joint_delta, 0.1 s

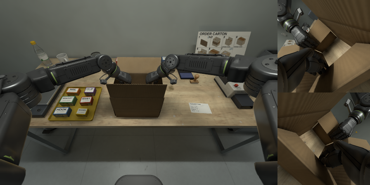R joints 97 31 -113 81 122 -43 -59, 575 -74 1022, 16 -6 -99, 1 100 -6, 0, tips 13 41 103, 19 46 106, 3 38 104, -11 38 102, -23 40 92. L joints 84 34 -93 82 105 -53 -52, 572 75 1023, 16 6 -99, -1 100 6, 0, tips 12 -52 98, 18 -40 104, 4 -35 102, -10 -38 102, -23 -40 92. Torso joints 814. Base. Head 0 49. Camera 133 0 1481, 66 0 -75, 0 -100 0

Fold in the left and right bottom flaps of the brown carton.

R501499499499503500498500t501503499i499495498m500501501r500500500l500500500 L499500500499500500499500t502509504i500500500m500497502r500500500l500500500 E500500
